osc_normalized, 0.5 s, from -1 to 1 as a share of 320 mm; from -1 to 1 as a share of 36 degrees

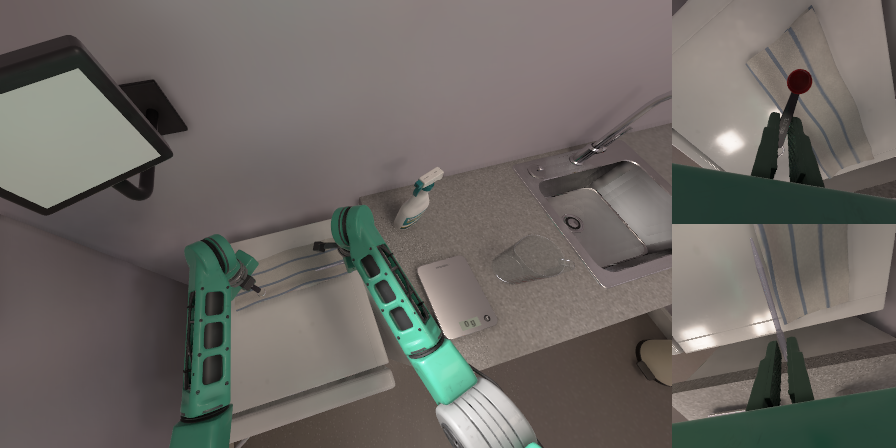R 459 -95 986, -1 -1 -100, 100 7 -1, 10. L 454 199 974, -1 0 -100, 75 -66 -1, 13. Base. Head -12 64. Camera 260 -13 1675, 43 -9 -90, -21 -98 0

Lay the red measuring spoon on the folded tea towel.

[0.156, 0.165, -0.256, 0.000, -0.002, 0.030, 0.85, 0.113, -0.027, -0.250, 0.001, 0.000, 0.041, 0.80, 0.000, 0.000, 0.000, 0.000, 0.000]
